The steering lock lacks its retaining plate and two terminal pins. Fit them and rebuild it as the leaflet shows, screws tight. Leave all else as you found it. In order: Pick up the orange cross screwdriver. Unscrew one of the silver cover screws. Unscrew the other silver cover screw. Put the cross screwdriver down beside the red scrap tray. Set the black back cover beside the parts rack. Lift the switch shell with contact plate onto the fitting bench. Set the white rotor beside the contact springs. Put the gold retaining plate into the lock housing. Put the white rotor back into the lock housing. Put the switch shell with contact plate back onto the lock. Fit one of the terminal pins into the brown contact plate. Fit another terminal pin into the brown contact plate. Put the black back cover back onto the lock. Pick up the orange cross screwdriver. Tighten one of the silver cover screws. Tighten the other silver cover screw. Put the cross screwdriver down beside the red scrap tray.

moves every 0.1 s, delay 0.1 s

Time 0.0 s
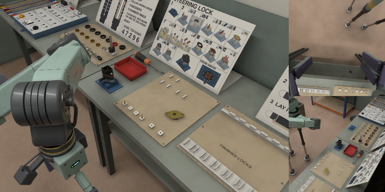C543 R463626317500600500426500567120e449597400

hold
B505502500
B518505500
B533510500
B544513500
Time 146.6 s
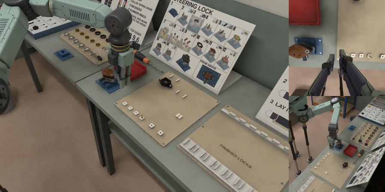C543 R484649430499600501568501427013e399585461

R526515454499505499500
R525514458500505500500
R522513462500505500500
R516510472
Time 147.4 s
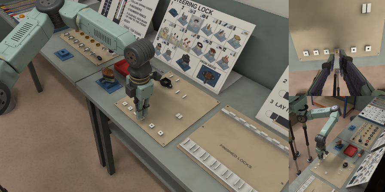C543 R499658402500600500559500419013e426587454

hold
R501505501e501507502
R502509502
R501510501
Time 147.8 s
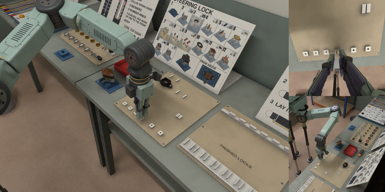C543 R499659402500600500559500419013e426589454

R500508500
R500505500
hold
R500501500
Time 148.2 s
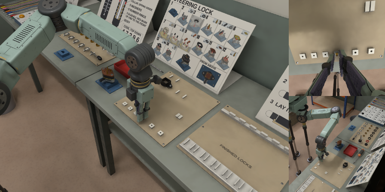C543 R499662402500600500559500419013e426591454

R500500500500500500487
hold
hold
hold
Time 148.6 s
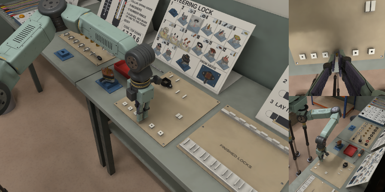C543 R499662402500600500559500419004e426591454

hold
hold
hold
hold
R500495500
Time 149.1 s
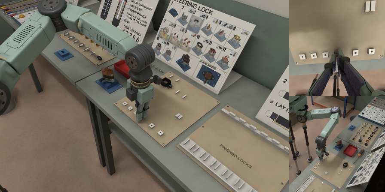C543 R500662402500600500559500419003e426591454

R499489501
R496483506
R490479512500499500500
R480480524
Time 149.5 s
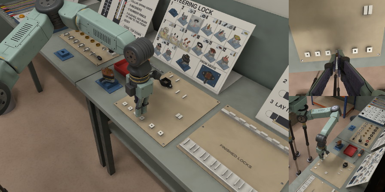C543 R498657404500600500559500420003e425589455

R472483536500499500500
R468485542
R467486543500499501500
R468486542
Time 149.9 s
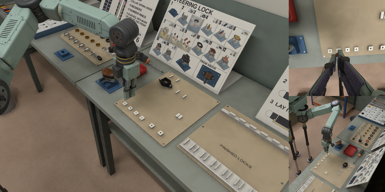C543 R486649419501600500561499420003e408585460

R467485542500499501500
R467485542
R467486542
R468486542501499501500e460505499
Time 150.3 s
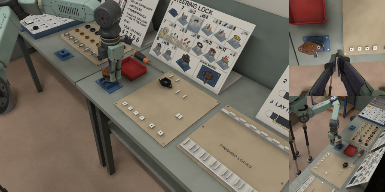C543 R473643438500600499561499421003e388585462

R469488541e464506498
R476500531500499501500e474506498
R485513519
R494519509
